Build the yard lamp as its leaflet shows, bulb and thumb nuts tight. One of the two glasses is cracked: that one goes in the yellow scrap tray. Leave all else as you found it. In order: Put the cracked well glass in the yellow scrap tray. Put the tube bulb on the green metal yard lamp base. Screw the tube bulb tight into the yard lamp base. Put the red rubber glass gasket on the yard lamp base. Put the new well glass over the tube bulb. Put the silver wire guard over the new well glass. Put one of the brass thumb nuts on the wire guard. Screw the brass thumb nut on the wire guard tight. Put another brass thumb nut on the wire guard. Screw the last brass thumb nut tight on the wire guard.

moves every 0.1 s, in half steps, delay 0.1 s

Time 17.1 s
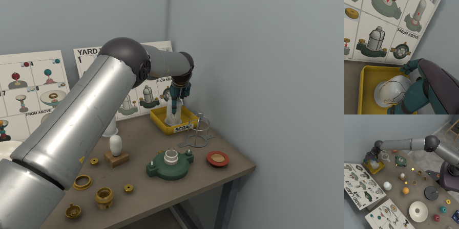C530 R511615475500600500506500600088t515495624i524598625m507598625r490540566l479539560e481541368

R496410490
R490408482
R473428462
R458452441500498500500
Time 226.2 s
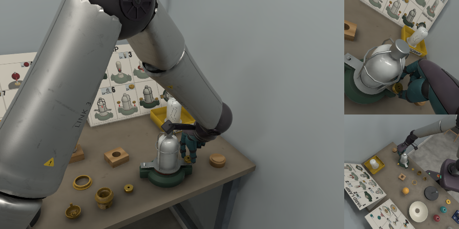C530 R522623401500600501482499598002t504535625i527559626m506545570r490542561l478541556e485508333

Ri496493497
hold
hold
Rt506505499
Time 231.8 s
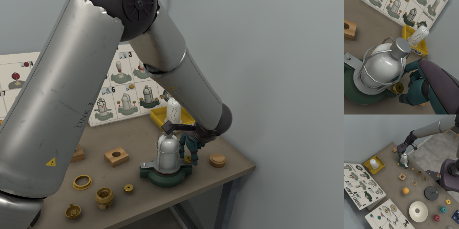C530 R522624402500600500482500598005t499531625i531559626m507544568r490542561l479541555e486509333

Rt509506500r500500501l500499501
Rt509505500
Ri495494498r500500501
Rt510505499
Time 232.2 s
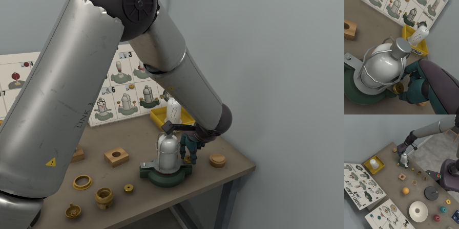C530 R522624402500600500482500598003t502533625i528557626m507544569r490541562l478540556e486509333

Rt511505498i494494497m500500501
Rt511506498i493494497
Rt511507498i493493497
Rt510508498i494492497
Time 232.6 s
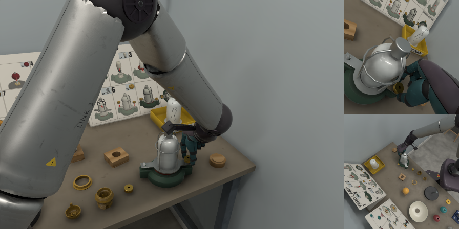C530 R522624402500600500482500598008t508529625i521561626m507544570r490541562l478540556e486509333

Rt509509497
Rt504499500i497501500
Rt503497500i499504500
Rt502495500i500505500
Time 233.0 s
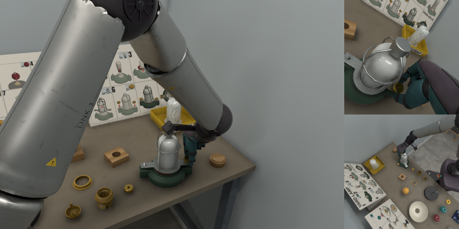C530 R522624402500600500482500598012t513526625i515563626m507544570r490541562l478540556e486509333

Rt499497500i503504500
R499500499t491500500i508501500l501500501
Rt486504500i513496500
Rt485507500i513493500
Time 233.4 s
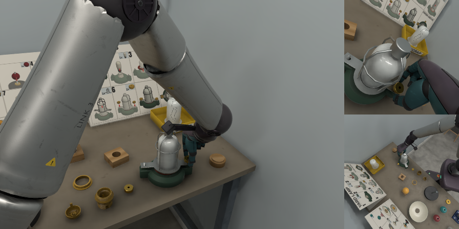C530 R522624402500600500482500598016t506524625i523566626m507544570r490541562l479540556e486509333

Rt492508499i507492499
Rt501510499i500491498
Rt507511499i495490498
Rt508510500i494490498
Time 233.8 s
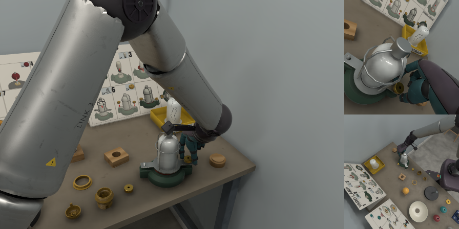C530 R522624402500600500482500598002t500533624i529557625m507544570r490541562l479540557e486509333

Rt509505500i495493498
hold
Rt510504499i495494497
Rt510505499i494494497
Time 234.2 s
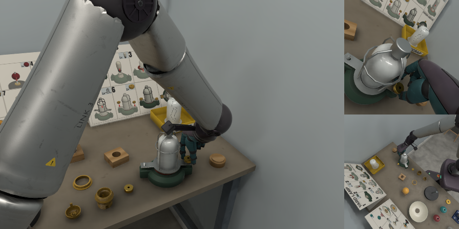C530 R522624402500600500482500598003t503533625i527558626m507544570r490541562l479540557e486509333

Rt511505498i493494497
Rt511506498i493493497
Rt511507498i494492497
Rt510509498
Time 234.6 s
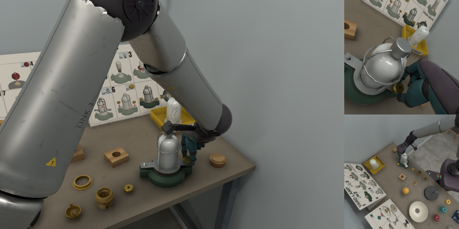C530 R522624402500600500482500598009t510528625i518562626m507544570r490541562l479540557e486509333

hold
Rt503498500i498503500
Rt502495500i499505500
Rt500495500i501505500
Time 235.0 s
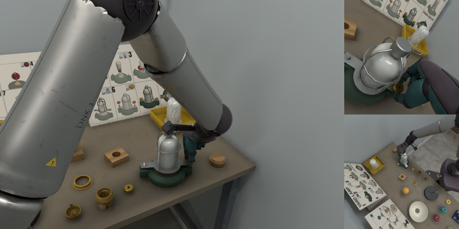C530 R522624401500600500482500598013t514525625i515565626m507544570r490541562l479540557e486509333

Rt494498500i506502500
Rt488502500i512498500
Rt485507500i514494500
Rt489508500i510492500
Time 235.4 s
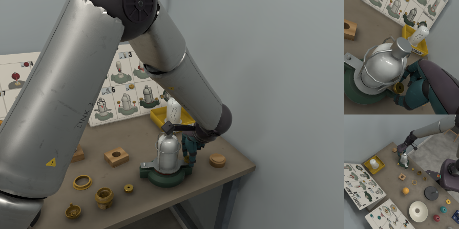C530 R521624401500600500482500598014t504525625i527565626m507544570r490541562l479540557e486509333

Rt497509499i503492499
Rt505510499i496490498
Rt508511499i493489497
Rt509506500i495493498
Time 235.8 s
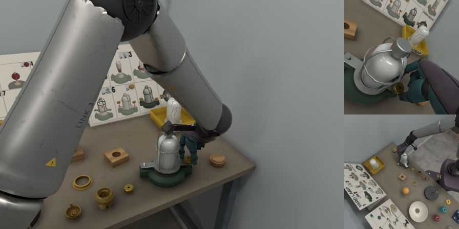C530 R522624401500600500482500598001t501534625i529557625m507544570r490541562l479540557e486509333

Ri495494498
Rt509505499
Rt510505499i494494497
Rt511505498i494494497
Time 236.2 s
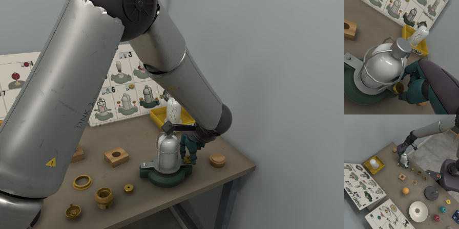C530 R522624402500600500482500598005t503531625i526559626m507544570r490541562l479540557e486509333

Rt511506498i493494497
Rt511508498i494493497
Rt511509498i495492497
Ri497491497
